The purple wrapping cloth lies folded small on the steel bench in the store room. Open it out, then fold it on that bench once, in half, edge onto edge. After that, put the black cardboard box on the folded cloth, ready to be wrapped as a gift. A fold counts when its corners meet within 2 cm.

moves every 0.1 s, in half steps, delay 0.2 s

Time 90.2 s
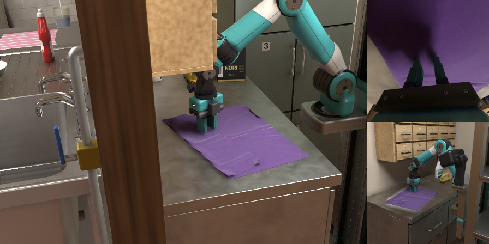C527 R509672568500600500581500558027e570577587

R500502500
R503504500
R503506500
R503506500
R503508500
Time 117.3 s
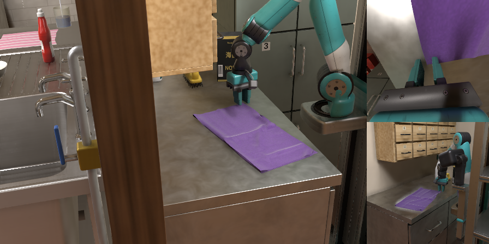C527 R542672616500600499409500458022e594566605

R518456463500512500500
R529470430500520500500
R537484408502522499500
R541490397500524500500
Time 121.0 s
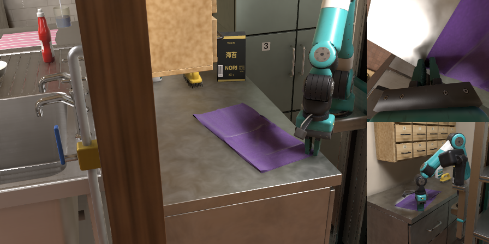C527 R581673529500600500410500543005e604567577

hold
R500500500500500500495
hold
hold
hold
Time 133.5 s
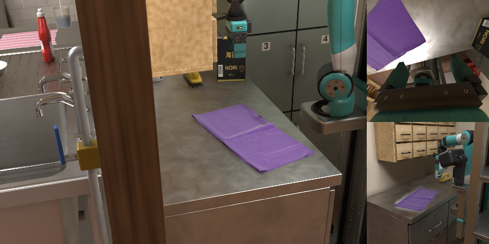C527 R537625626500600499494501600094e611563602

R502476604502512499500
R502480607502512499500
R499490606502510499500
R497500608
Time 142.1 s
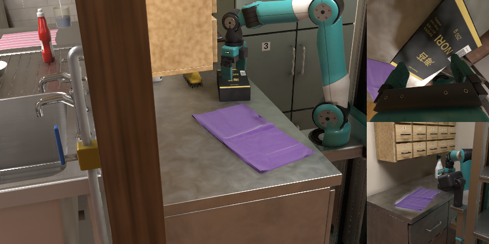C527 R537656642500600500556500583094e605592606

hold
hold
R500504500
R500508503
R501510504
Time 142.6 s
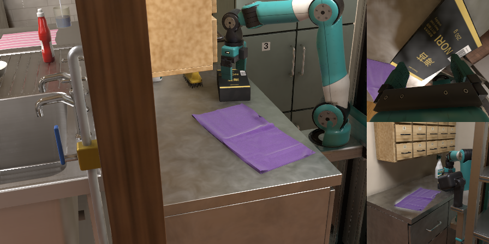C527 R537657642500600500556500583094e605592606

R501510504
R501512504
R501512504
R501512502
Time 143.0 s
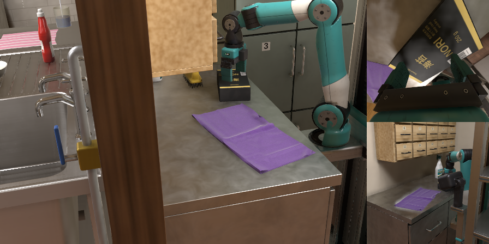C527 R537659643500600500556500583094e604592607

R500512500
R500512500
R500512500
R500500500
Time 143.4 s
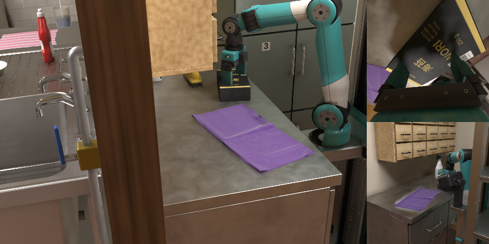C527 R537661643500600500556500583094e604592607

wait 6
R500502500
R500504500
R500506500
R500508500
R502508509500494500500
R504508523500482500500
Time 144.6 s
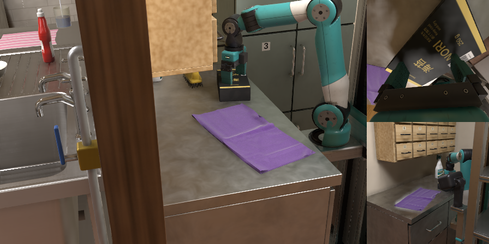C527 R537661643500600500556500583094e604592607

R506508534500474500500
R506508537500470500500
R505508540500468500500
R505508540500468500500
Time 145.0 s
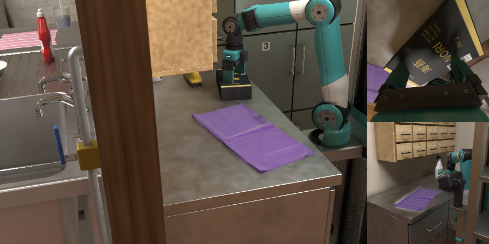C527 R538661649500600500541500591094e602592609

R505508540500468500500
R505506540500468500500
R505508540500470500500
R505508540500470500500
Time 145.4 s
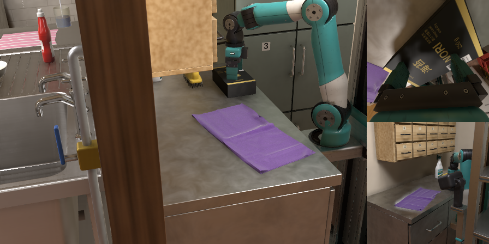C527 R539661656500600500522500598094e600593612

R507508539500470500500
R507506539500468500500
R506506537500470500500
R504508536500474500500
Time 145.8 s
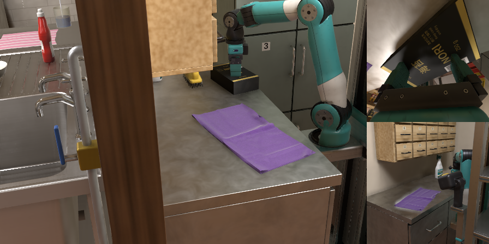C527 R540661665500600500500500600094e598594616

R502508524500480500500
R502508511
hold
hold
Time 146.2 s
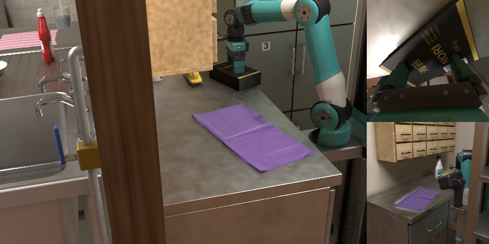C527 R541661671500600500483500599094e597595618

R500508503500498500500
R500508513500486500500
R501508523500474500500
R503510529500470500500
R502510530500468500500
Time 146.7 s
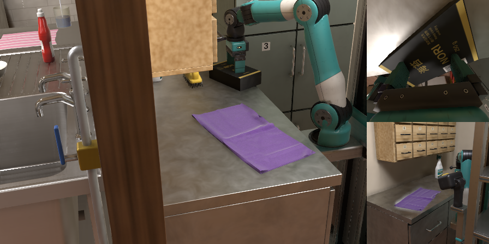C527 R541661672500600500477500597094e596595620

R502510530500468500500
R502510530500468500500
R503510529500470500500
R503510529500470500500
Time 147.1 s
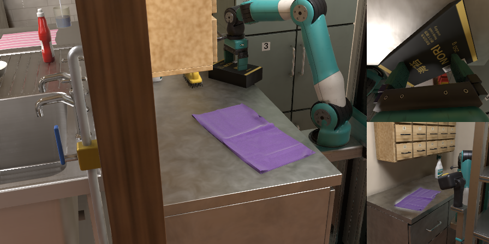C527 R542661679500600500452500588094e594596623

R502510530500468500500
R502510530500468500500
R503510529500468500500
R503510529500468500500
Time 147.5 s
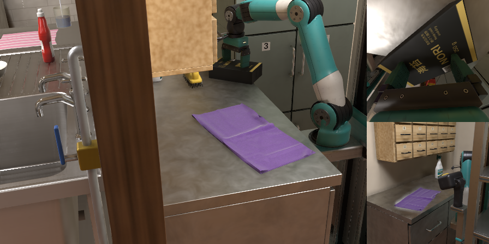C527 R543661685500600500435500576094e593598627

R503510529500470500500
R502510530500470500500
R502510527500470500500
R502510524500474500500
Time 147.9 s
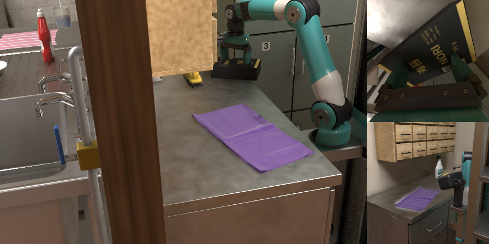C527 R543661692500600500418500557094e591600631

R502510514500484500500
hold
hold
R500496500
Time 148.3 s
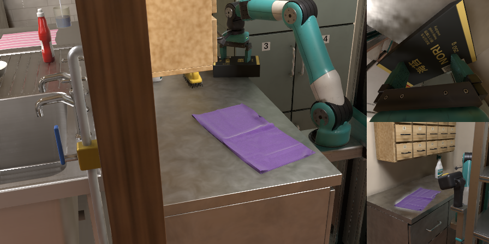C527 R544661695500600500412500547094e591601633

R500492500
R500478500
R500468500501502502500
R503462500504512505500
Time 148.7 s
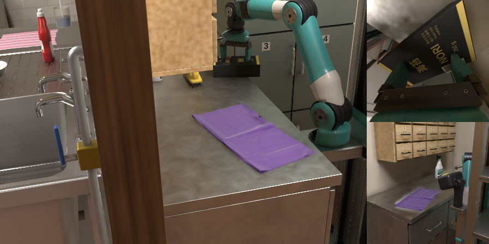C527 R544659695500600500412500547094e591601633

R508464503508526509500
R514474504512540516500
R520486504514550522500
R520492504512554524500
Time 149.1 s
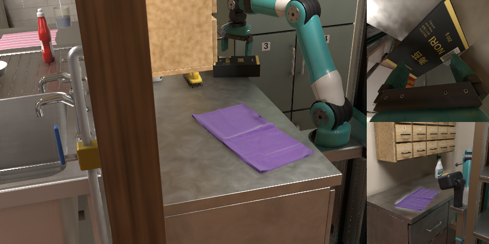C527 R546652695492599508425489565094e595598630

R521490506511558528500
R520492504509558532500
R521490506506556534500
R521490506503556537500
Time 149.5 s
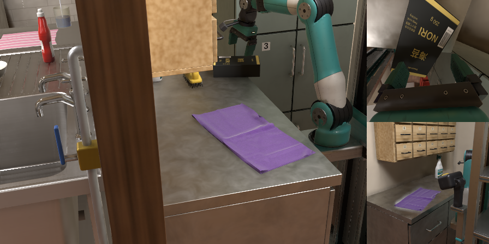C527 R550650696477595522462471588094e603594622

R520490504500554540500
R520490504497554542500
R522490505494554545500
R521490506492554546500
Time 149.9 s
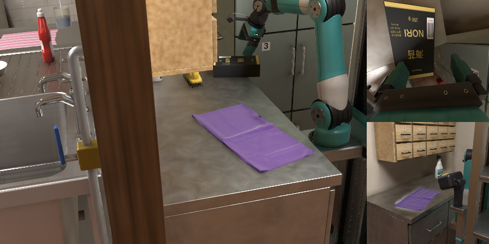C527 R554648698463587532504467594094e609592614

R520488504489554549500
R521488503486552551500
R522488505486550554500
R522490505484548556500
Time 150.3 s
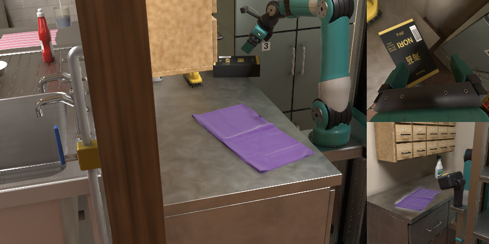C527 R558646698449574544549484585094e613591608

R521494506483546557500
R522496505480544559500
R522494505480544562500
R522494505479544565500
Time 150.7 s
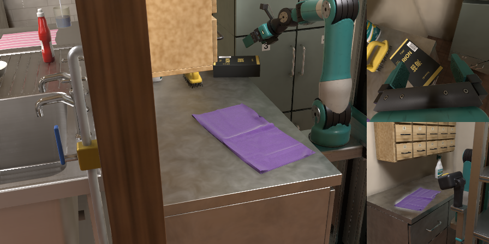C527 R564644700437553557576527559094e615591604

R522496505479540565500
R525494505479538568500
R525494505478536569500
R524494506479532571500
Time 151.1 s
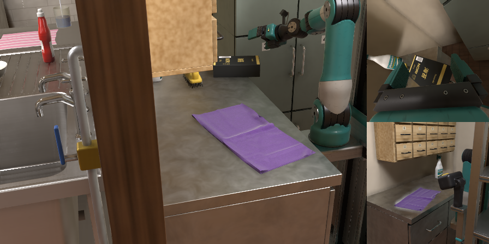C527 R569643701435531570565570529094e616591602

R524494506480530572500
R525494505482528571500
R522496505485524563500
R520496504487520553500
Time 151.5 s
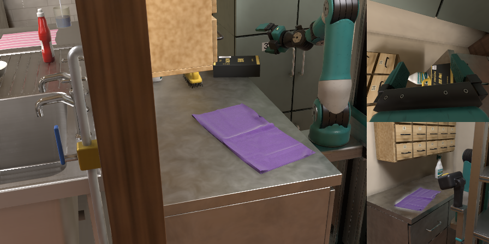C527 R574642702441509580524597506094e616591605

R513498502491514539500
R507498499495508522500
R503500500
hold
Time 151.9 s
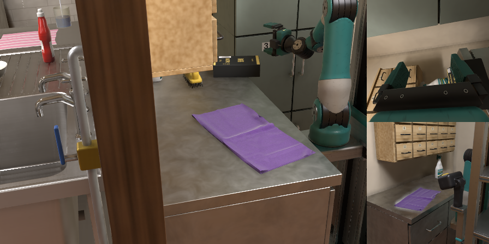C527 R576641702447500585500600500094e616591607

hold
hold
R500508500e501508502
R500522500e501522502
R500538500e501536504
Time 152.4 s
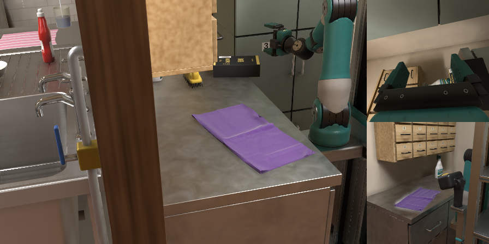C527 R576643702448500585500600500094e616592607

R500550500e501542510
R500552500e500544513
R500546500e501544507
R500538500e500540500
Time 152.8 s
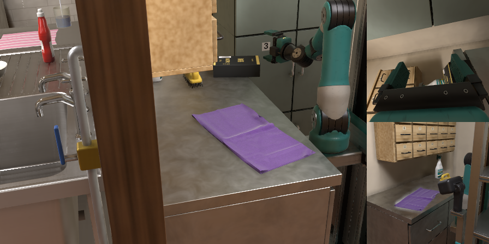C527 R576653702448500585500600500094e616600609

R500538500e502540499
R500538500e500540500
R500538500e500540500
R500536500e500540497
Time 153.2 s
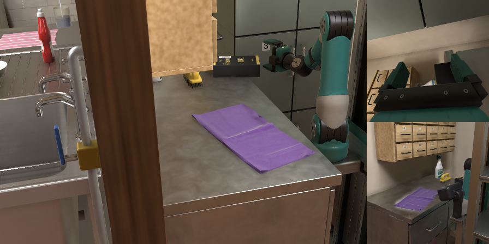C527 R576660702448500585500600500094e616608609

R502534499e499540493
R502526499e500538484
hold
hold
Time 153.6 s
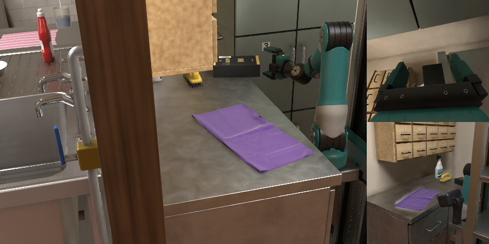C527 R576668702448500585500600500094e616617608

hold
hold
hold
R483500496500490500500
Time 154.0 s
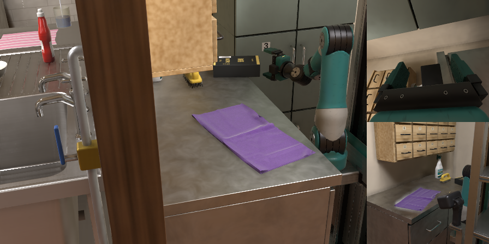C527 R576667702448500585500600500094e616617607

R467500492500482500500
R460500490500478500500
R457500487500478500500
R457500487502478499500
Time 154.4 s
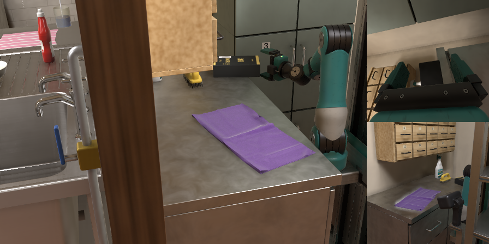C527 R571668701439500579500600500094e616618611

R458500488500478500500
R463500487500480500500
R470500489500484500500
R481500493500490500500
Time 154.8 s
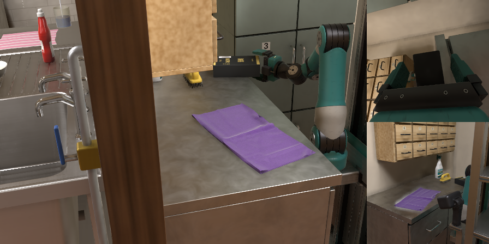C527 R561668698427500568500600500094e615618616

hold
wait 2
R500500500500500500460
R500500500500500500460
R500500500500500500460
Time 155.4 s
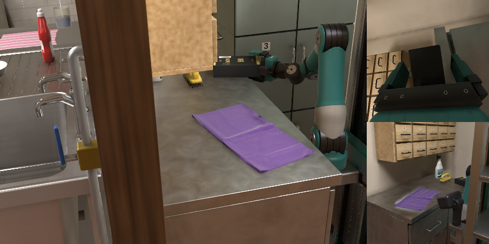C527 R560668697425500566500600500094e615618617

R500500500500500500460
R500500500500500500460
R500500500501500502490
R500498500501500502490
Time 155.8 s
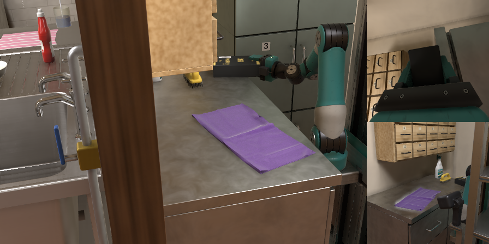C527 R560668697425500566500600500052e615619617

R500498500500500500490
R500498500
hold
hold
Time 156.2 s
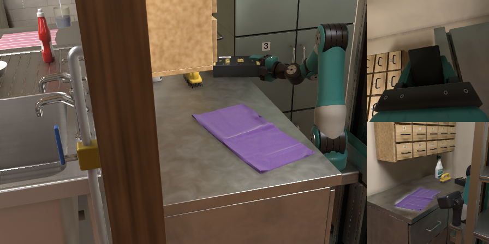C527 R560668697425500566500600500052e615619617

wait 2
R497482497503496495500
R495460494508492485500
R491440489512488477500
R488432486512486474500
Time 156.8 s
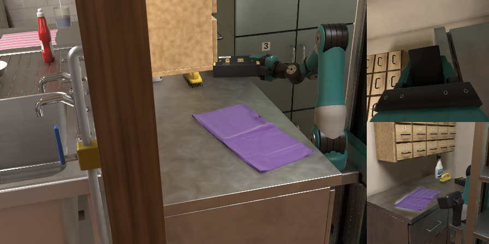C527 R559664697423503564506600503052e615618613

R488432486513484475500
R485436486515484474500
R484444485515484471500
R483448483515484471500
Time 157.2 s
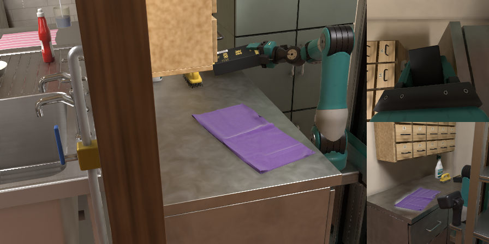C527 R556650694418514555526596515052e616617602

R483452483515484471500
R483460483513484473500
R482460482513484473500
R479462481513484473500
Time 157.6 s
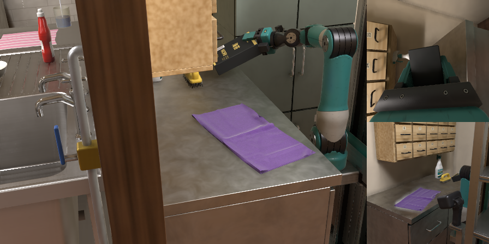C527 R553641690416527547544585528052e616617598

R479468481515484474500
R477472480513484473500
R477474480513484473500
R476476478515484471500
